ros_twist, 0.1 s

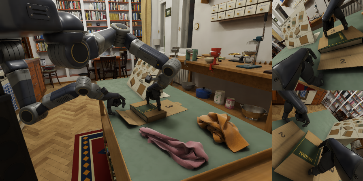R 406 -361 45, 0 0 -100, 53 85 0, 59, tips 16 -4 125, 14 96 126, 6 44 72, -10 41 64, -21 39 58. L 327 -196 12, 18 -21 -96, -96 19 -22, 37, tips 15 -11 114, 15 -82 115, 7 -44 74, -10 -40 66, -21 -39 59. Base. Camera -268 -640 368, 83 46 -32, 48 -88 -4

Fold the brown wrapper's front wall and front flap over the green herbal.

right_twist: {linear: {x: 0.000, y: 0.000, z: 0.000}, angular: {x: 0.00, y: 0.00, z: 0.00}}
right_gripper: {position: 0.059}
right_thumb: {thumb_x: 0.000, thumb_y: 0.000, thumb_z: 0.000}
right_index: {index_x: 0.000, index_y: 0.000, index_z: 0.000}
right_middle: {middle_x: 0.000, middle_y: 0.000, middle_z: 0.000}
right_ring: {ring_x: 0.000, ring_y: 0.000, ring_z: 0.000}
right_little: {little_x: 0.000, little_y: 0.000, little_z: 0.000}
left_twist: {linear: {x: 0.065, y: -0.036, z: -0.001}, angular: {x: -0.02, y: 0.03, z: 0.01}}
left_gripper: {position: 0.038}
left_thumb: {thumb_x: -0.009, thumb_y: 0.007, thumb_z: -0.003}
left_index: {index_x: 0.000, index_y: 0.000, index_z: 0.000}
left_middle: {middle_x: 0.000, middle_y: 0.000, middle_z: 0.000}
left_ring: {ring_x: 0.000, ring_y: 0.000, ring_z: 0.000}
left_little: {little_x: 0.000, little_y: 0.000, little_z: 0.000}
cmd_vel: {linear: {x: 0.000, y: 0.000}, angular: {z: 0.00}}
